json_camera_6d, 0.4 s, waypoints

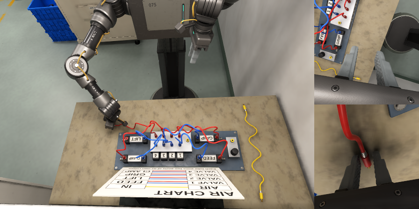R -283 128 1154, -21 43 88, -18 87 -46, 22. L 140 -189 728, -10 58 81, -6 -82 57, 30. Base. Camera 1048, -11 -49 -87
{"right": {"position": [-0.283, 0.128, 1.154], "rotation": [0.960, 0.259, 0.103, -0.184, 0.867, -0.464], "gripper": 0.022}, "left": {"position": [0.140, -0.189, 0.728], "rotation": [-0.993, -0.012, -0.118, -0.058, -0.817, 0.574], "gripper": 0.030}, "base": [0.000, 0.000, 0.000]}

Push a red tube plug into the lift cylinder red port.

{"right": {"position": [-0.283, 0.127, 1.154], "rotation": [0.959, 0.263, 0.109, -0.184, 0.866, -0.465], "gripper": 0.000}, "left": {"position": [0.140, -0.189, 0.728], "rotation": [-0.993, -0.013, -0.121, -0.059, -0.817, 0.573], "gripper": 0.030}, "base": [0.000, 0.000, 0.000]}
